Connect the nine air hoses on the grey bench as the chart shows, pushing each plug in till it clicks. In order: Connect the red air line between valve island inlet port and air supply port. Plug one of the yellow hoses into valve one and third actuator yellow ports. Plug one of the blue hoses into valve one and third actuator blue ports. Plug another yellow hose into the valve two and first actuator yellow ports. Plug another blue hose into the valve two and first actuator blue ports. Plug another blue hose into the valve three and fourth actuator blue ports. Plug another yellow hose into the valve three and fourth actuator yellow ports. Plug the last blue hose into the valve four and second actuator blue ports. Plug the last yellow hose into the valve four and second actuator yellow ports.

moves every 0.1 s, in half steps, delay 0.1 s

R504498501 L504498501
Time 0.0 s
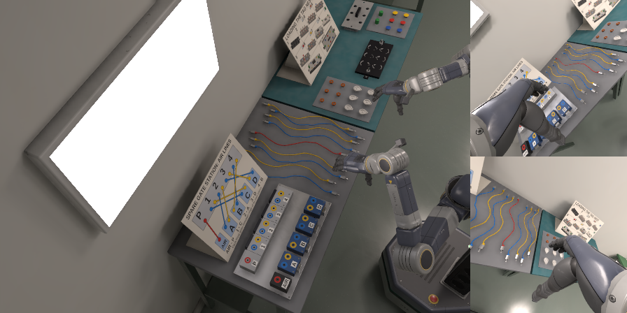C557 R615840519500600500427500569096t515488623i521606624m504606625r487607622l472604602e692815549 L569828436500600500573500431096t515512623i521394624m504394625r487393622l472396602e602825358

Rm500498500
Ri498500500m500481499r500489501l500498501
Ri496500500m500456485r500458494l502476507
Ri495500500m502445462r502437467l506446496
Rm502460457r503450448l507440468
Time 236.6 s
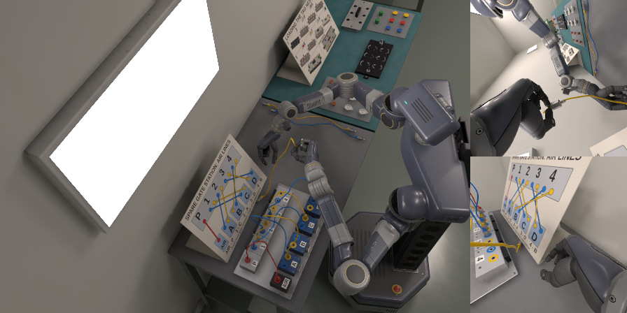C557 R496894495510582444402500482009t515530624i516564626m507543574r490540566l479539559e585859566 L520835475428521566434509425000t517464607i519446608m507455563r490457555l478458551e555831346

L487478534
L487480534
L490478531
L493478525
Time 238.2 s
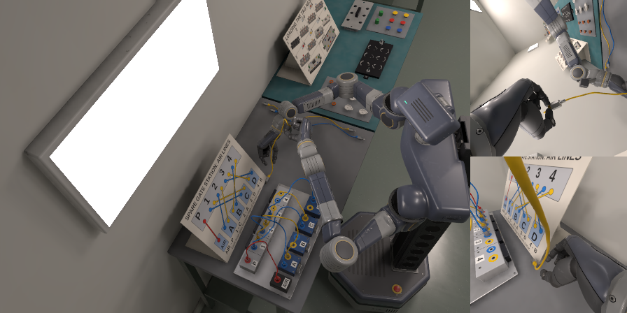C557 R495894495510582443402500482009t515530624i516564626m507543574r490540566l479539559e585859566 L515821489428521566434509425000t517464607i519446608m507455563r490457555l478458551e546817360

hold
R502500500 L504498501
hold
hold
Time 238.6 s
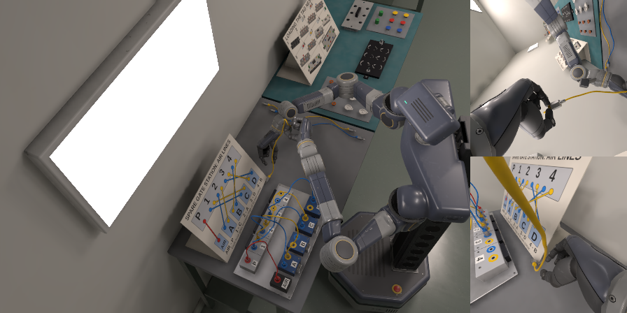C557 R495894495510582444402500482009t515530624i516564626m507543574r490540566l479539559e585859566 L515821489428521566434509425000t517464607i519446608m507455563r490457555l478458551e546817360

L502500498
hold
hold
hold
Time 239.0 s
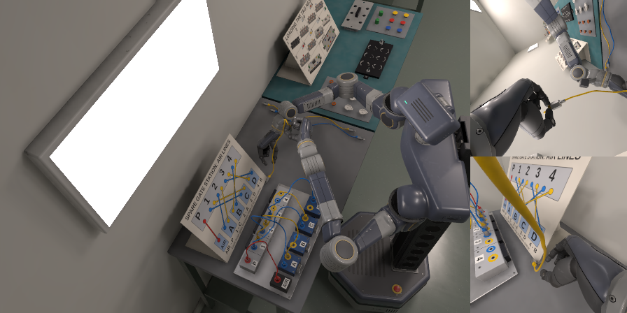C557 R495894495510582443402500482009t515530624i516564626m507543574r490540566l479539559e585859566 L515821489428521566434509425000t517464607i519446608m507455563r490457555l478458551e546817360

hold
hold
Le493518503
Le491528504
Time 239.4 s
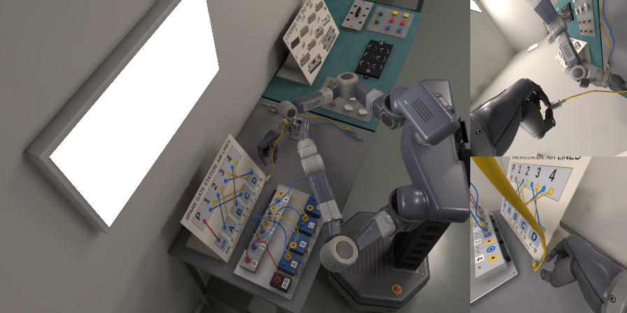C557 R496894495510582443402500482009t515530624i516564626m507543574r490540566l479539559e585859566 L515821489428521566434509425000t517464607i519446608m507455563r490457555l478458551e546817360

R502498500 Le491528502
R505498503 L504496499
R507500507 L508494500
R512502513 L513494498
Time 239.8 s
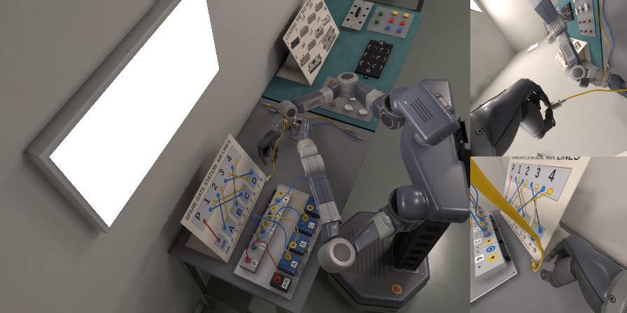C557 R496894496510582443402500482009t515530624i516564626m507543574r490540566l479539559e586859566 L515821489428521566434509425000t517464607i519446608m507455563r490457555l478458551e545821360

R515502517 L515492497
R514502521 L515492497e500500500
R514502521 L516490499e498504502
R511502516 L516490499e500500502
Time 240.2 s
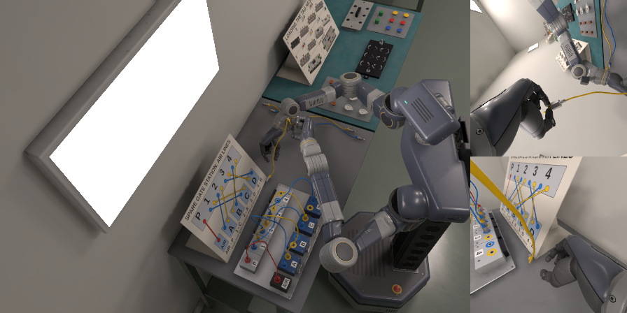C557 R498895500510582443402500482009t515530624i516564626m507543574r490540566l479539559e589860567 L518819488428521566434509425000t517464607i519446608m507455563r490457555l478458551e546819360

R508502510 L517490497
R505500505 L515490497e498506500
L515492497e496510501
L513494498e496510501
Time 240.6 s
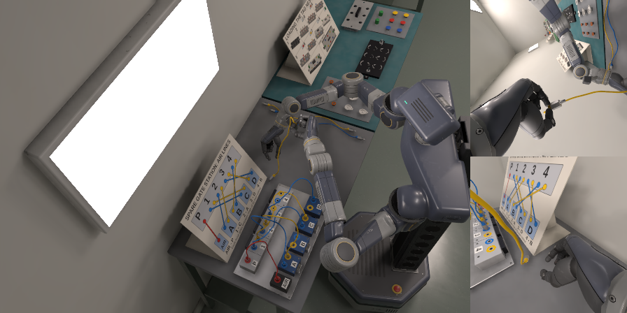C557 R500895502510582443402500482009t515530624i516564626m507543574r490540566l479539559e591861568 L521817488428521566434509425000t517464607i519446608m507455563r490457555l478458551e546818359

L509494498e495512503
R502498498 Le495512503
hold
hold
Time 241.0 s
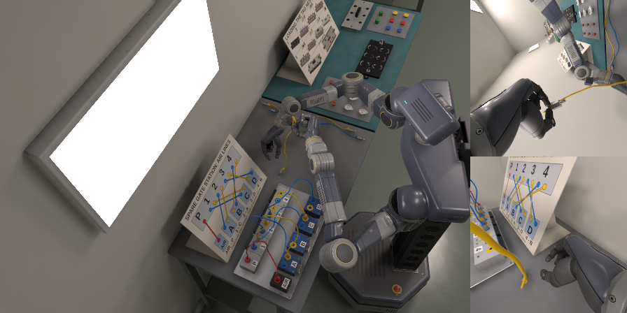C557 R499895502510582443402500482009t515530624i516564626m507543574r490540566l479539559e591861568 L522817488428521566434509425000t517464607i519446608m507455563r490457555l478458551e546819359

hold
hold
hold
hold
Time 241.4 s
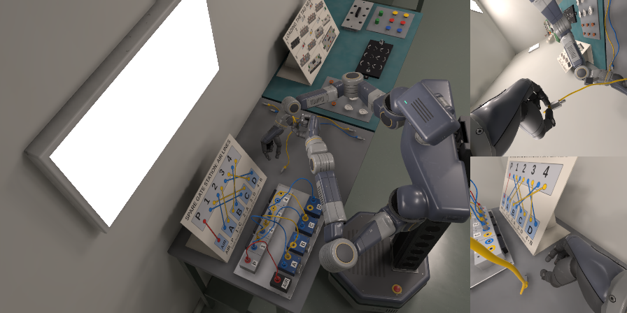C557 R500895502510582443402500482009t515530624i516564626m507543574r490540566l479539559e591861568 L522816488428521566434509425000t517464607i519446608m507455563r490457555l478458551e546819359

hold
hold
hold
hold
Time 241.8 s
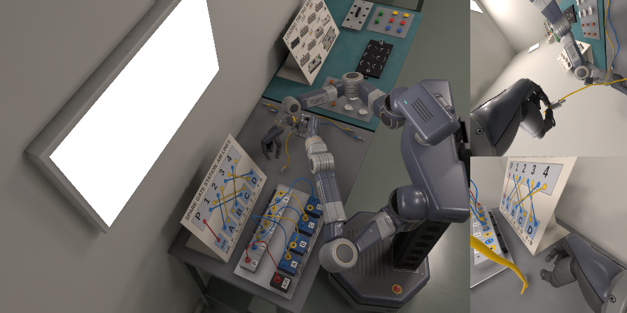C557 R500895502510582443402500482009t515530624i516564626m507543574r490540566l479539559e591861568 L522817488428521566434509425000t517464607i519446608m507455563r490457555l478458551e546819359

L501498496
L499496494
L496494491
L494492489
